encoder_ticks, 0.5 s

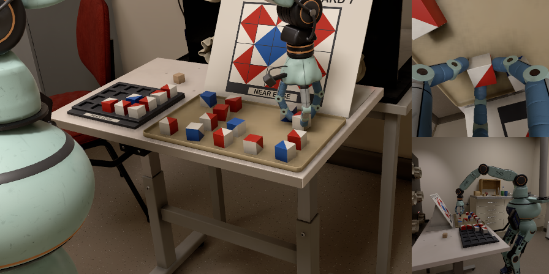R joints 26 61 69 5 43 -65, 533 -282 755, 0 0 -100, 81 58 0, 35, tips 0 -26 147, 21 13 147, -22 13 147. Torso joints 281. Base. Camera -538 -780 1312, 72 52 -45, 55 -83 -9
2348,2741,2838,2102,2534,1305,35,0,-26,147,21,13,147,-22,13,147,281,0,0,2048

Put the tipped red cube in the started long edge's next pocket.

2342,2676,2885,2099,2552,1314,20,0,-22,145,17,10,145,-19,11,145,281,0,0,2048
